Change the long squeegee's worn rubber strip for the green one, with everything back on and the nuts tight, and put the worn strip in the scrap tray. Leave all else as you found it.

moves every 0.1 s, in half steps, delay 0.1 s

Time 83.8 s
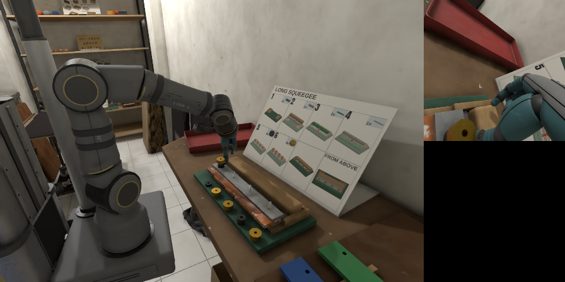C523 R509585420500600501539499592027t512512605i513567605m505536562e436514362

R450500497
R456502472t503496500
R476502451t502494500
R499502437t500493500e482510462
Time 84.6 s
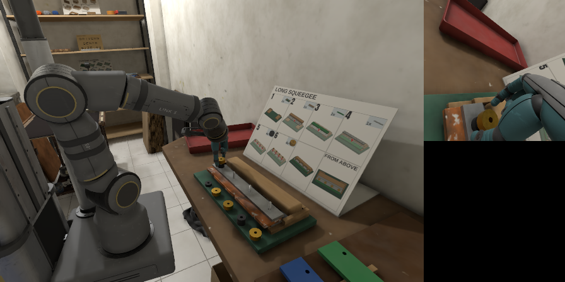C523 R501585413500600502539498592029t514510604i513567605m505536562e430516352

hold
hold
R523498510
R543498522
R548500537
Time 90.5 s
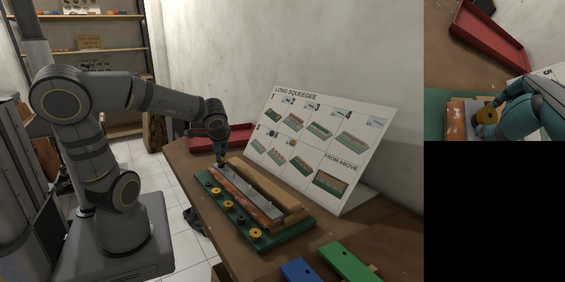C523 R502586412500600501530499595014t513520605i513557605m505536562e433516350

R502500498500468502500t500501500i500499500
R502500498500444502500t500506499i500495499
R500502498500424502500t501511497i501492497m501500498
R500502498500414500500i501491497m501500497
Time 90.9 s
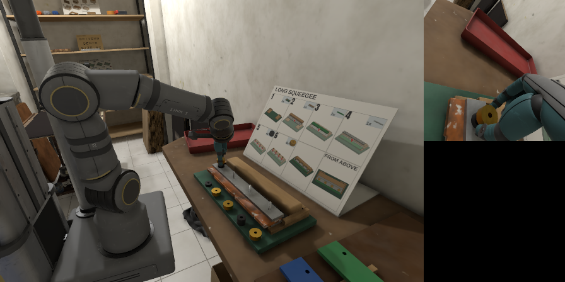C523 R502586412499600501516499599013t513520605i513556606m505536562e436515353

R502500498502416500500t500510498i501489497
R502496500502434498500m500500497
R502492500502460500500t500508499i502489498m500500497
R502490500500482500500
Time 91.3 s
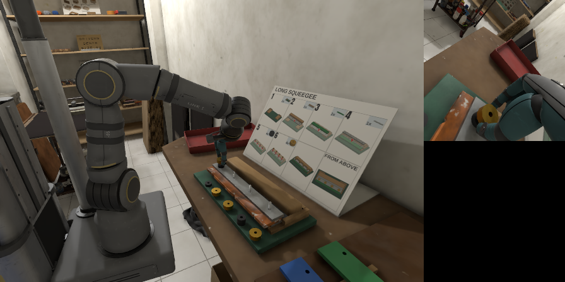C523 R502586411498600501470499595011t513522604i512556605m506536559e443514370

hold
Rt500510498i501490497m500500497
hold
hold
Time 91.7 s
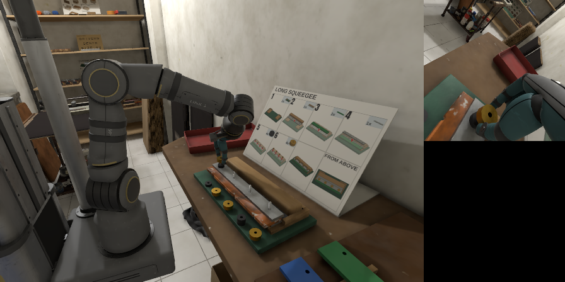C523 R502584411498600501463499593011t513521605i513555606m506536555e443514374

R502492498
R502486498m500501499
R502482500
R498486500
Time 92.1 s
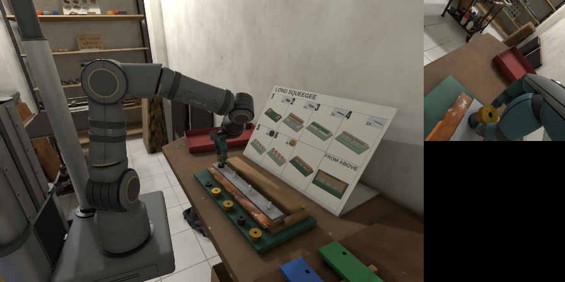C523 R502584411498600501463499593011t513522605i512555606m506536554e443514374

R484490499
R466494498
R442508496e484506383
R423522497
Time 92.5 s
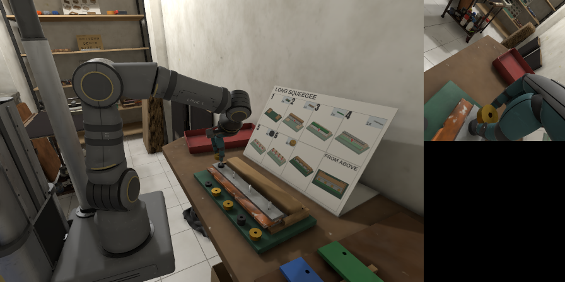C523 R499582411498600501463499593012t512522605i512555605m506537553e442514368

R419542498
R425556497
R450562497
R474558499
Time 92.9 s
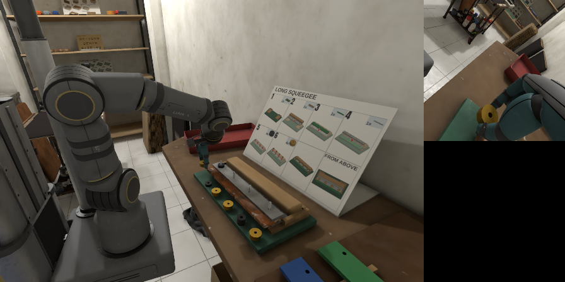C523 R486589411499600501463499593012t512522605i512555605m506537553e438516350

R492546501
R500532500
R500518500
hold
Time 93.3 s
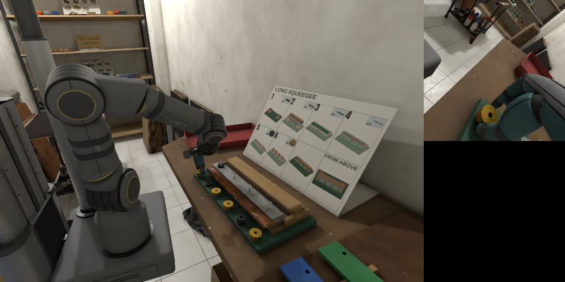C523 R484596411498600501463499593012t512522605i512555605m506537553e439516350

hold
hold
R502500498500502500500t500507498i501492498
R502500498500504500500t500502500i500497500
Rt500499500i500501500
